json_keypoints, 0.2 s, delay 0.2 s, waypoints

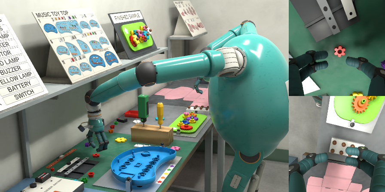R 286 -341 120, 1 0 -100, 94 35 1, 34, tips 0 -26 130, 12 25 131, -12 24 131. L 522 443 35, -1 0 -100, 91 -42 0, 35, tips 0 27 130, 12 -25 131, -12 -25 130. Base. Camera -389 1736 677, 45 -86 -25, -89 -45 -3
{"right": {"points": [285.5, -341.3, 240.2, 261.1, -350.1, 120.0, 311.3, -331.4, 120.4], "thumb": [0.0, -26.1, 129.7], "index": [11.5, 24.7, 130.7], "middle": [-11.5, 24.3, 130.6]}, "left": {"points": [522.5, 443.0, 154.7, 546.6, 431.2, 34.6, 496.9, 453.8, 34.8], "thumb": [0.0, 26.6, 129.7], "index": [11.5, -25.2, 130.7], "middle": [-11.5, -25.1, 130.5]}, "base": [0.0, 0.0, 0.000]}

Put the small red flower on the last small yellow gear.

{"right": {"points": [281.3, -359.0, 244.0, 256.9, -367.9, 124.0, 306.0, -349.6, 124.0], "thumb": [0.0, -26.0, 128.9], "index": [11.5, 24.0, 130.6], "middle": [-11.5, 23.2, 130.4]}, "left": {"points": [521.7, 443.4, 154.5, 546.4, 432.1, 34.5, 496.9, 454.9, 34.5], "thumb": [0.0, 26.5, 129.7], "index": [11.5, -25.1, 130.6], "middle": [-11.5, -25.2, 130.4]}, "base": [-0.2, 0.1, 0.000]}
